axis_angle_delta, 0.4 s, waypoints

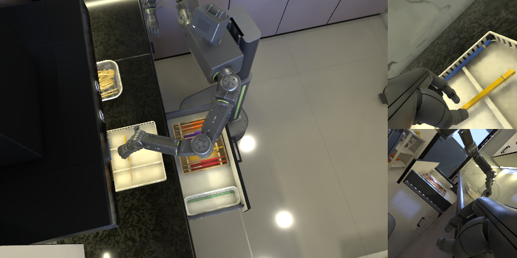R 203 -392 217, 9 33 -94, 25 91 34, 1, tips 19 27 105, 18 52 106, 4 29 64, -7 28 54, -17 30 50. L 634 203 247, -3 0 -100, -98 20 3, 1, tips 19 -27 105, 18 -52 106, 5 -29 64, -8 -28 55, -17 -30 49. Base. Camera 507 748 1847, -14 -30 -94, -90 44 -1

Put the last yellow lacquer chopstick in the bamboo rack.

right position: 0.0 0.0 0.0; gripper: 0.1; thumb: 0.0 0.0 0.0; index: 0.0 0.0 0.0; middle: 0.0 0.0 0.0; ring: 0.0 0.0 0.0; little: 0.1 0.0 0.0
left position: 0.4 0.2 -2.4; rotation: 0.03 0.04 -1.00 1.5; gripper: 0.1; thumb: 0.0 0.0 0.0; index: 0.0 0.0 0.0; middle: 0.0 0.0 0.0; ring: -0.1 0.0 0.0; little: 0.0 0.0 0.0
base: 0.0 0.0 0.0
